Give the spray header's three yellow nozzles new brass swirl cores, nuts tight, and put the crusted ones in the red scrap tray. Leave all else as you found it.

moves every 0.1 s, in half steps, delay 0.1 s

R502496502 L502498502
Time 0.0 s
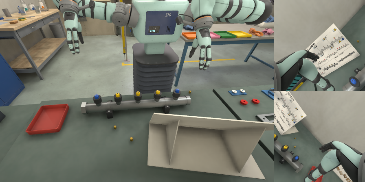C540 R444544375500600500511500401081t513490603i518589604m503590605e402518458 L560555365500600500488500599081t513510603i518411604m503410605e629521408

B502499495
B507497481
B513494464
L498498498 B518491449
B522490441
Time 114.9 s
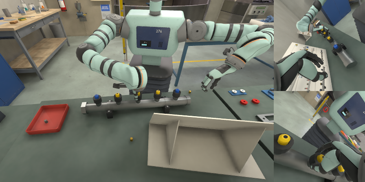C540 R502604366500600500503500600029t514519604i522560605m504560605e448553386 L579583357500600500594500534025t513479605i520442606m506442606e654544414

R499496504498390502500t499525492i497488497m501489496e570426481
R499496504500390502500t498523493i497488497
R499496504500388502500t498522493
R499496504500388502500i497489497
R499496504498390500500t500527490i497486496m501486495
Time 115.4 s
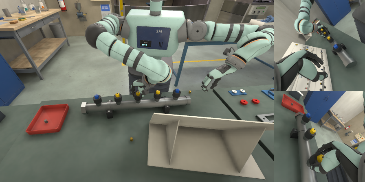C540 R503604366500600500415500553029t513518604i521560605m504561605e463534384 L579583357500600500594500534025t513479605i520442606m506442606e654544414

R499496504498390500500t501535485i497482494m500482493e511456506
R497496506500388502500t503540480i497479492m500479491
R497496506500388502500t503542479i496478492m500478491
R497496504500390500500e470464511
R497496504500390500500t503539481i496480493m501480491
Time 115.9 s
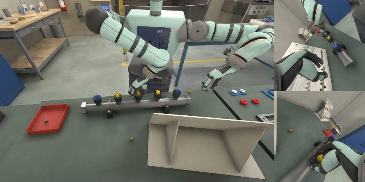C540 R503604366500600500412500453028t513519604i520559605m503560605e461522386 L580583357500600500594500534025t513479605i520442606m506442606e654544414

R495496505500390500500t502536485i498482495m501482493
R495496505500390498500t501533487i498484495m502485494
R495496503500390498500t500531489i498486496e415494522
R495496503500390498500t500528490i497487496m501487495
R497496504500390498500t499526491i497488497m501488496
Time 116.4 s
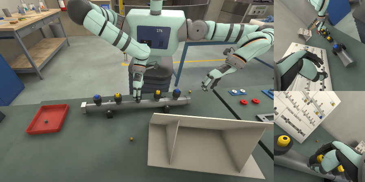C540 R503603366500600501495501400029t513518605i522559605m505560605e442517392 L579583358500600500594500534025t513479605i520442606m506442606e654544414

R497496504500388500500t499525492i497489497m500489496
R495496503498396498500t499523493
R496496501499436496500t500525492i497488497m500488496
Rt500528490i497486496m500486495
R498496500500496498500t501533487i497483495m500484494
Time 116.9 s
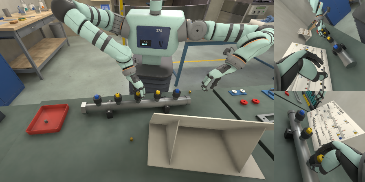C540 R503603367500600500561500421029t513518604i521560605m505561605e428517399 L579583358500600500594500534025t513479605i520442606m506442606e654544414

Rt502537483i496480493m500481492
Rt503540481i496479493m500480491
Rt502531488i497484495m500484494
R498496502500502500500t500511498i499494499m500494499
R498496502500504500500t500499500i500501500m500501500
Rt500498500i500501500m500501500
R498498502500510500500t500498500i500502500m500502500
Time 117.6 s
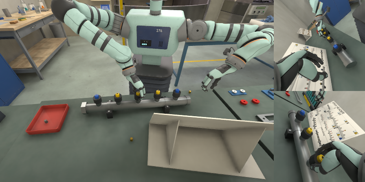C540 R503603366500600500560500420032t513517605i522561605m504562605e428517399 L579583357500600500594500534025t513479605i520442606m506442606e654544414

R500498502500546500500t500499500i500502500m500502500e519506485
R499498504500584500500t500495500i499505500m500506500
R501496504498604500500t500492500i499507500m501507500
R502496502498610500500t500494500i498505500m501504500
R502498502498610500500t500497500m501502500
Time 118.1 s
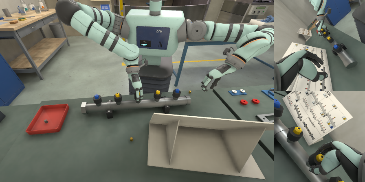C540 R502603366500600500501500400045t513510605i521567605m505568605e442519392 L579583357500600500594500534025t513479605i520442606m506442606e654544414

R501498504500610500500t500501500
R499498504500610502500t500501500
R499496504500612502500
R499496504500612500500
R499498504498610500500
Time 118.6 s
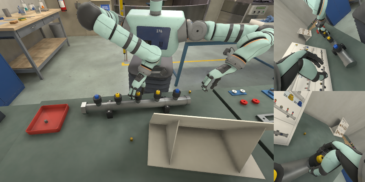C540 R502603366500600500414501449046t513510605i520568605m505569605e460523386 L579583357500600500594500534025t513479605i520442606m506442606e654544414

R499500504500608502500
R500498502500608500500
R500498502500610500500e497552491
R497498504500608500500
R497498504500608500500
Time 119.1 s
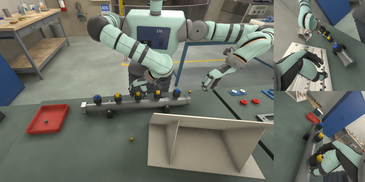C540 R503603366500600500413500549046t513510605i520568605m505569605e462535384 L579583357500600500594500534025t513479605i520442606m506442606e654544414

R498498502500608500500
R497500504500608500500e448576507
R497500504498608500500
R497500504498608498500
R497498504500610498500
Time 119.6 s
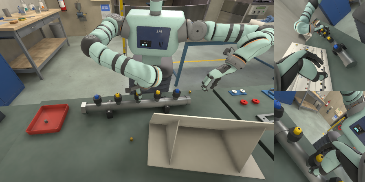C540 R503603366499600500498500600046t513510605i520568605m505569605e447555387 L579583357500600500594500534025t513479605i520442606m506442606e654544414

R498498502500610498500e440598543
R498498502498602500500
R498498502498564500500
R500496502500522498500
hold
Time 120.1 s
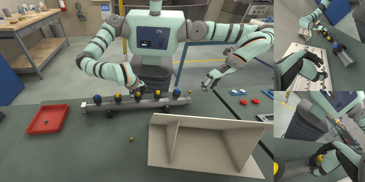C540 R502603366500600500571500570046t513510605i520568605m505569605e436573396 L579583358500600500594500534025t513479605i520442606m506442606e654544414

hold
hold
R497498504
hold
R499498506
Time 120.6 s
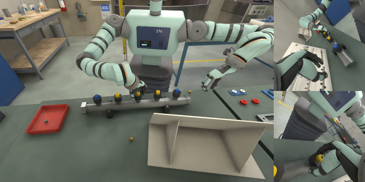C540 R502603366500600500571500571046t513510605i520568605m505569605e436573396 L579583357500600500594500534025t513479605i520442606m506442606e654544414

R499498504
hold
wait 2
R497498504500498500500t500506500i500494500m500494500
Rt500511500i500489500m500489500
R500498502498496500500t500506500i500497500m500498500
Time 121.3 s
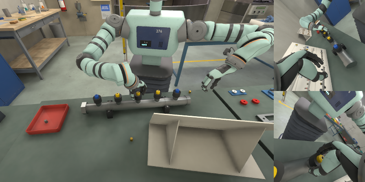C540 R502604367500600501570500571041t513512605i520566606m505566605e436573396 L579583357500600500594500534025t513479605i520442606m506442606e654544414

R500496502498490500500t501521495i499490498m500491497
R500496502500454500500t503535486i498484495m499484493
R500498502500416500500t505545477i498478492m499478491
R501496504500396500500t504543478
R501494504500392502500t504543477i497477492m500478491
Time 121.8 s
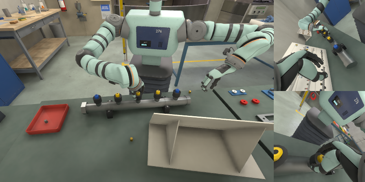C540 R502604366500600500533500594029t515519604i520560605m505561604e444559388 L579583357500600500594500534025t513479605i520442606m506442606e654544414

R501494504500390502500e574414470
R499496504500388500500t503543477
R499496504500388500500t501540480i499479493m499480492
R499496504498390502500t500538482i499480494m499482493
R499496506500388502500t499537483i499481494
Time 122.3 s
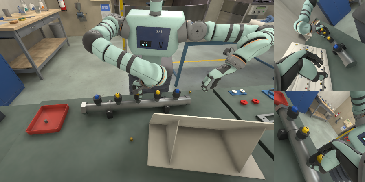C540 R503604366501600500436500577028t516519604i520560605m505560604e460538384 L579583357500600500594500534025t513479605i520442606m506442606e654544414

R497496504500388502500t499535485i498482495m499483494e528448505
R497496504500388500500t498534486i498483495m500484495
R497496506500390500500t498532487
R497496506500390502500i498484495m500485494
R497496504500390502500t498531488i498485496m499485495e474466510
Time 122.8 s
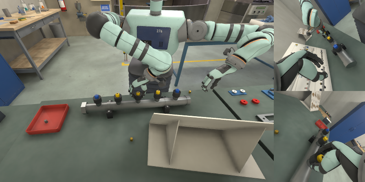C540 R503603366500600500401500483029t515519604i520560605m506561605e462524386 L579583358500600500594500534025t513479605i520442606m506442606e654544414

R497496504500388500500t498530488
R495496505500388500500
R495496505500390500500
R495496505500390500500
R495496503500390500500t499531488i499484496m500484494e406500529
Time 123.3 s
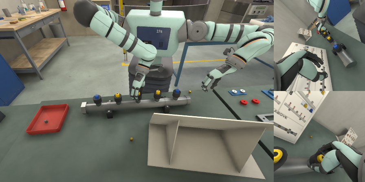C540 R503603366500600500465500406029t514519604i520560605m505561605e447517390 L579583357500600500594500534025t513479605i520442606m506442606e654544414

R495496503500390500500
R495496503500388500500t500532487
R495496503500396498500
R495496503500436498500t500530489i498485496
Rt500529489i498486496m500484494
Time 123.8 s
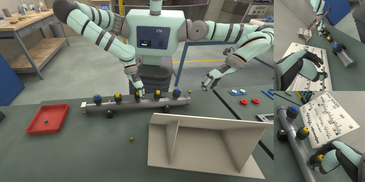C540 R503603367500600500558500418029t513519604i521560605m505562605e429517399 L579583358500600500594500534025t513479605i520442606m506442606e654544414

R498496502500496498500t500528490
Rm500485495
Rt500525492i498488497m499486496
Rt500516496i498493499m499491498
Rt500506499i499497499m500497499
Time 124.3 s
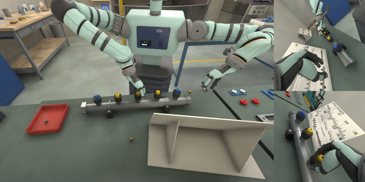C540 R503603367500600500561500421030t512518604i521560605m506562605e428517399 L579583357500600500594500534025t513479605i520442606m506442606e654544414

R498496502500502500500t500499500i500501500m501500500
R498496502500504500500t500499500m500501500
R498496502500510500500t500499500i500502500m500502500
R497498504500546500500t500498500i500502500m500502500
R497498504500584502500t500494500i500506500m500505500e550506470
R500498502500602500500t500492500i499509500m500507500
